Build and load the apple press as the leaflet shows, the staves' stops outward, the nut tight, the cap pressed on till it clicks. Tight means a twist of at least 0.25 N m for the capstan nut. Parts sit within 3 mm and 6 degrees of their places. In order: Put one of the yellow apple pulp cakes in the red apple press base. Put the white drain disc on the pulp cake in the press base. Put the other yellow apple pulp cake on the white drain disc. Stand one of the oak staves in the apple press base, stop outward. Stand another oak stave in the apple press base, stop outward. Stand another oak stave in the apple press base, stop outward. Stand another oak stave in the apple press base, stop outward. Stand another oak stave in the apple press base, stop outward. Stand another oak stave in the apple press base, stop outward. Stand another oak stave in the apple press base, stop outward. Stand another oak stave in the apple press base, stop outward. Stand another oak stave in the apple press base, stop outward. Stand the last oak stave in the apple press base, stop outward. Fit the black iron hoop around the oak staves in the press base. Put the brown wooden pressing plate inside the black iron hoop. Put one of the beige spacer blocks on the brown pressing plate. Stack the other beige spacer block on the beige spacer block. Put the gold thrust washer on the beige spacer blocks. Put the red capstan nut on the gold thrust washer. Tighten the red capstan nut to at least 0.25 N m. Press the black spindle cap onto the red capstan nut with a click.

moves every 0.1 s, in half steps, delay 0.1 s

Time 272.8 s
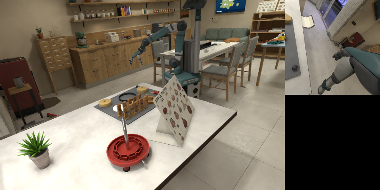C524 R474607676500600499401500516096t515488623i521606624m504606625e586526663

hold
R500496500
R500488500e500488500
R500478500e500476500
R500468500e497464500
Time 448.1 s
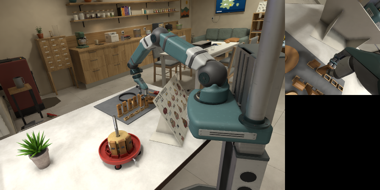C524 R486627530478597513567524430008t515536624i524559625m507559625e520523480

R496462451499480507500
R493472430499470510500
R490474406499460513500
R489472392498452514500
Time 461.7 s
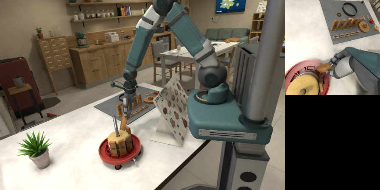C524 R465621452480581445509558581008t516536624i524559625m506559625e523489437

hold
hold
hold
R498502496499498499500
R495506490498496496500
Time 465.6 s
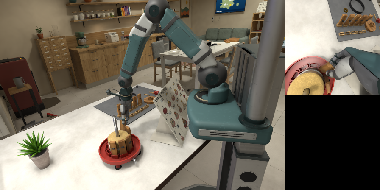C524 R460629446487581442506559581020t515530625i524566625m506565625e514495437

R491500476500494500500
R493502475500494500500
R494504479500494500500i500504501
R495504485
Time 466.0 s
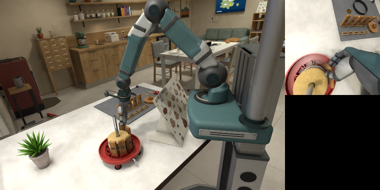C524 R459628442489581442503559581023t515528625i524566625m506566625e513495435

R498500493i500499500
hold
hold
hold
R500496500t500496500i500503500m500504500
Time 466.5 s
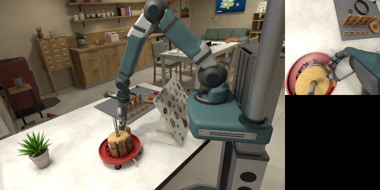C524 R459629441490581442502559581024t515528625i524566626m506566625e513495434

R500490500
R500474500m500503500
R501460501t501500500i500500499m500499500
R503448508t500501500i500499500
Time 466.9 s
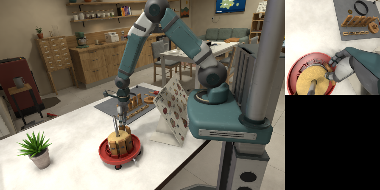C524 R459626441490581442502559581030t515524625i524569626m506570625e514494433

R503442518t500501500
R500450527500492497500
R495464533501476496500
R487484542501450493500
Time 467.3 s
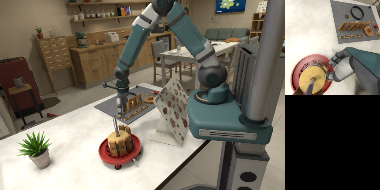C524 R459615444491581442501559581028t515525625i524568626m506568625e522488433

R480500549501430490500
R478508552498418487500
R479508554496412489500
R481508552494408492500
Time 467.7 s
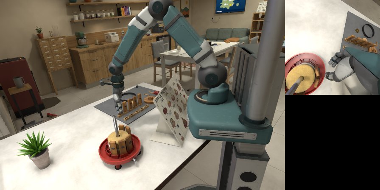C524 R457613454523580445468560574028t515525625i524568626m506568625e517493438

R482508551493408493500
R480508549491406492500
R482508548488406492500
R484508548487404494500
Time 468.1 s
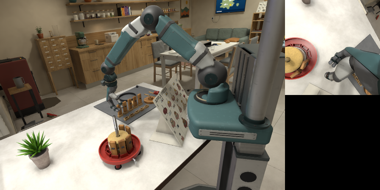C524 R454615466558575469434566536028t515525625i524568626m506568625e509503445

R486508549484404497500
R487508548483404498500
R489508549481406497500
R492508549480408498500
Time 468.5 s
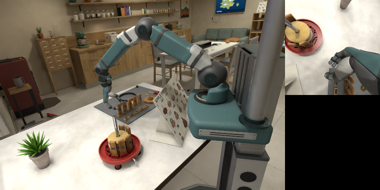C524 R452616477569572508431569479028t515525625i524568626m506568625e502513450

R492506549477408499500
R492506549476408500500
R493506550475408502500
R493506553473410503500
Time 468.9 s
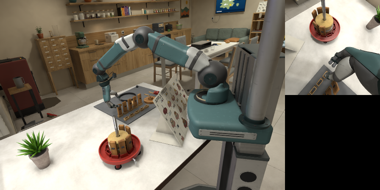C524 R449618491550576541469560426028t515525625i524568626m506568625e498523455

R493504553472412505500
R492504554469414505500
R492504554468416506500
R492506554468416509500
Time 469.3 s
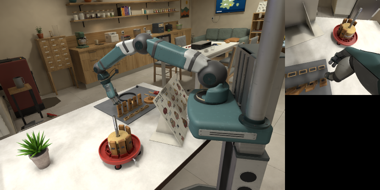C524 R447619501523586546515544411028t515525625i524568626m506568625e498530460

R492508554467420511500
R492520549469432510500
R491534537476448509500
R493544520486470507500
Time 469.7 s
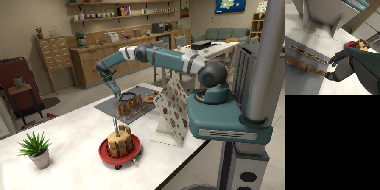C524 R445623514492596526563525427028t515525625i524568626m506568625e498548468

R496542504495486503500
R499526499
hold
hold
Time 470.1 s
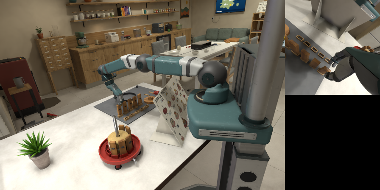C524 R444629515488597521570523432028t515525625i524568626m506568625e498554469

hold
R499516499501502501500
R499532499t500506500i500494500m500495500
R500538497
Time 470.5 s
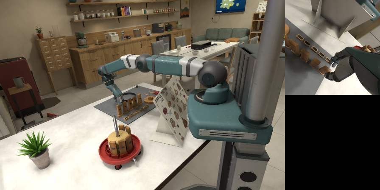C524 R444631515488597522569524432028t515525625i524568626m506568625e497554469

R500534500i500494500m500495500
R500520500t500505500i500494500m500495500
Rt500505500i500494500m500495500
Rt500505500i500494500m500495500
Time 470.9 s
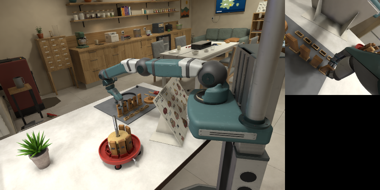C524 R444637515488597522569524432015t515531625i524561626m506562625e497559469

Rt500501500i500495500m500495500
Rt500504499i500497499m500499499
Rt501510497i499496498m500497498
Rt501516495i498495497m500496497
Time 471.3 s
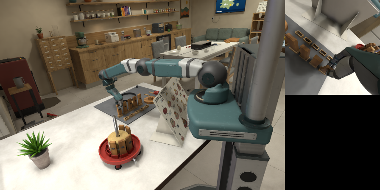C524 R444637515488597522569524432010t515532625i524557626m506558626e497559469

Ri498494497m500494497
Ri498492497
hold
hold
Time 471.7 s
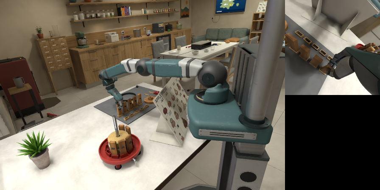C524 R444637515488597522569524432008t515535624i524558625m507559625e497559469

R503494500500502500500t501512496i499493498
R506488500t501511496m499495498
R507486501t501510497
R509490502i499494498
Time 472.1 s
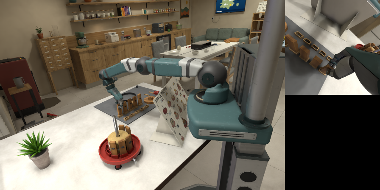C524 R444636515488597522569524431008t515535624i524557626m507559625e498555469

R509490502500502500500m500496498
R507488501t501509497
R503474500m500496499
R500460497
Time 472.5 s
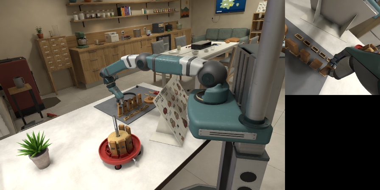C524 R446633515488597522568524431008t515535624i524557626m507559625e498551469

R498450485503504500500t501509498
R495452469507510498500t501508498
R492464445513518498500
R490478421518526497500
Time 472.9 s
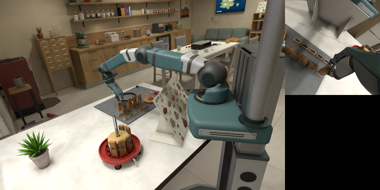C524 R446625512489596525566526429008t515535624i524557626m507559626e498541467

R487482397524534500500
R487480382526540501500
R487478373527544503500
R485478372524546506500
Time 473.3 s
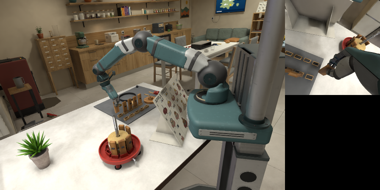C524 R443620492497591542548538421008t515535624i524557626m507559626e498523454

R485478372523548507500
R484478373519548509500
R482478372518548510500
R481478374515548513500
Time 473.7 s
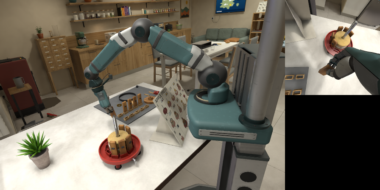C524 R440615464510582556517554417008t515535624i524557626m507559626e499511438

R482478375512550513500
R482476375509550514500
R482476375505552515500
R481478376504552517500
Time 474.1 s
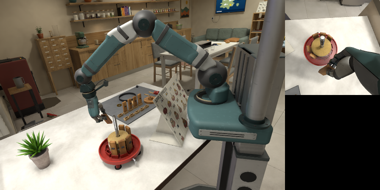C524 R436610433524579557478561424008t515535624i524557626m507559626e502503421

R480478381500550516500
R482480388498548514500
R486484405497542513500
R490494424496534510500
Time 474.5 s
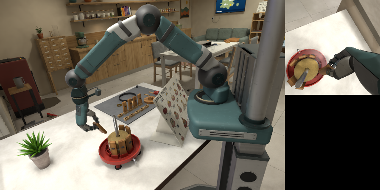C524 R433606408534582546446557438008t515535624i524557626m507559626e504501411

R500520455496524507500
R507546480499516504500
R513562501499508501500
R513564509499504501500
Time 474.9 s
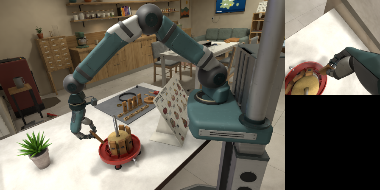C524 R433610400538584539435554446008t515535624i524557626m507559626e504502409

R512556511
R509542508t502508498m499495498
R504522504500500500500
hold
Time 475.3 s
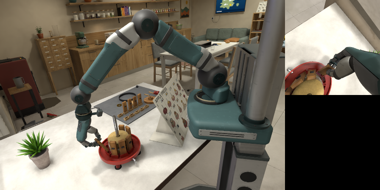C524 R436622402538584538434553448008t515535624i524557626m506558626e500506409

R500500500
hold
hold
R502502507500502503500
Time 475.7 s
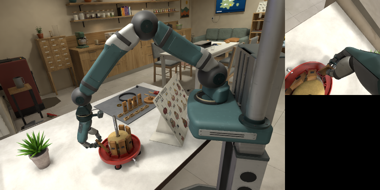C524 R436623402538584538434553448008t516534624i524557626m506558625e500506409

R505506515
R508508518500504503500
R505510515499504504500
R503512508
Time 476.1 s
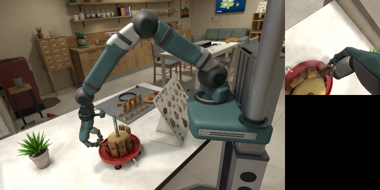C524 R437624405537585537431551449008t516534624i524557626m506558625e501505411

R500514503
R497510497500498500500
R494504492
R499500489500498500500
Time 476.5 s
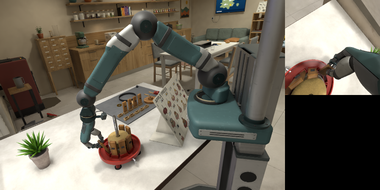C524 R437626404536586537431551449008t516534624i524557626m506558625e500506410

R508502488500498500500
R508504494500498500500
R504506498
hold
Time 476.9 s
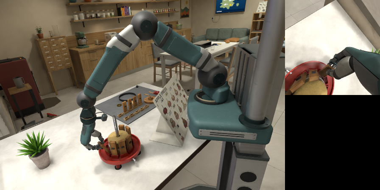C524 R438627403536586537432551448008t516534624i524557626m506558625e500506409

hold
R501500501
hold
hold
hold
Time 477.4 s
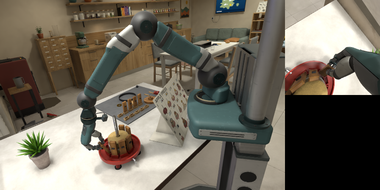C524 R438627403536586537432551448008t516534624i524557626m506558625e500506410

R500502503t500504499i500498499m500498499
R502502507500502500500t500501500i500500501m500499500
R502500513t500498500i500502500m500502500
R504500517500504500500t500496500i500504500m500505500
R503500518500504500500t500493500i500509499m500508500
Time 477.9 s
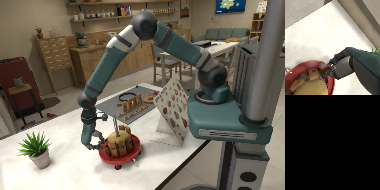C524 R438627404536586537431551449010t515533625i524558626m506558626e500506410

R504502520500504500500
R507502519500504500500t500498500i500505500
R511502518500504500500i500501500m500501500
R514502515
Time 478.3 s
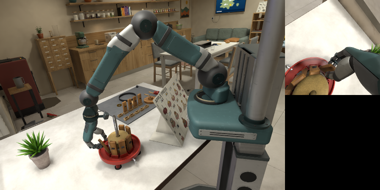C524 R439628408537586536430551451024t515527625i524566625m506566626e500506412

R513504512500502500500
R509504511
R508504509500502500500
hold
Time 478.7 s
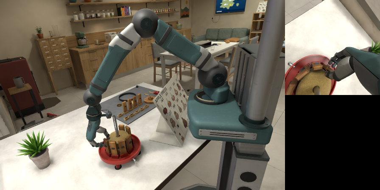C524 R441628411538586535429551452023t515528625i524566625m506566625e501505413

hold
hold
R500496500t500496500i500503500m500503500
R500488500
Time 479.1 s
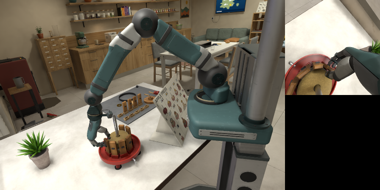C524 R442629411538586535429551452023t515528625i524566625m506566625e501504414

R500474500
R499460499t500500499i499500500
R494448495t500501500i500499500
R488444492501496499500t500501500
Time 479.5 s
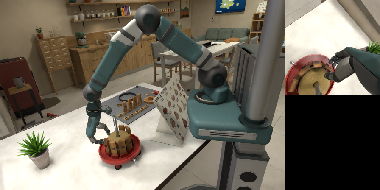C524 R442622411538586535428551452029t515525624i524569625m506569626e503502414

R489452504501490496500m500499500
R494464522502484494500
R500482551504476493500
R507498573504468490500
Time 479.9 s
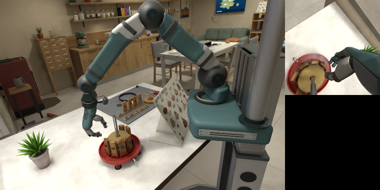C524 R440613414537584539434553447028t515525625i524568625m506568625e507499414

R512508598503458487500
R514510617503452484500
R518512628499448483500
R518510631496446483500
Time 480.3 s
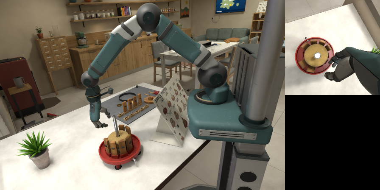C524 R442614436530580552459560431028t515525625i524568625m506568625e505500422

R517510632492446482500
R517510632489448482500
R518510634486448485500
R519508632484448488500
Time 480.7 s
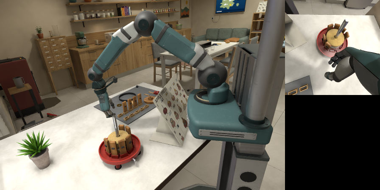C524 R446617464519580556497558419028t515525625i524568625m506568625e502506436

R518508631480448490500
R517508632477450490500
R515510634474450493500
R514510632473450497500
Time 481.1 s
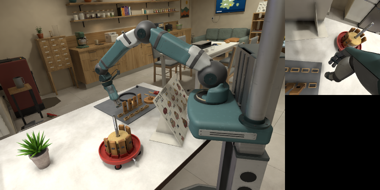C524 R449618493505588547532543416028t515525625i524568625m506568625e502515452

R512508623473454500500
R511510608475460502500
R508522587479468503500
R504536565483476504500
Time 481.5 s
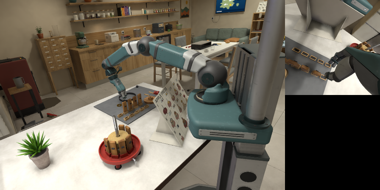C524 R452621518493596528558527423028t515525625i524568625m506568625e502533468

R499544534490486502500
R498544511
R496528499501498501500
hold
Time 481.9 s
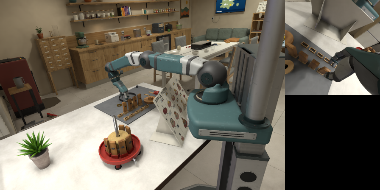C524 R453629524490597521565523427028t515525625i524568625m506568625e502552474

R499500499
hold
hold
R500516500
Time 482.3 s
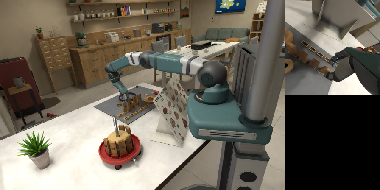C524 R453630524489597522565524427028t515525625i524568625m506568625e502551474

R500532497t500505500i500495500m500495500
R500538497
R500530500t500505500i500494500m500495500
R501518501t500505500i500494500m500494500
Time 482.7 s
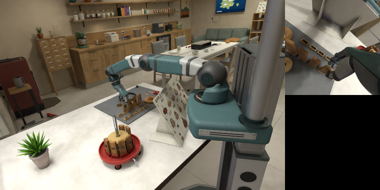C524 R453636524489597522565524427019t516529625i524564626m506564626e502555474

Rt500505500i500494500m500495500
Rt500505500i500494500m500494500
R500500500t500503500i499494500m500497500
Rt500503499i499498499m500498499
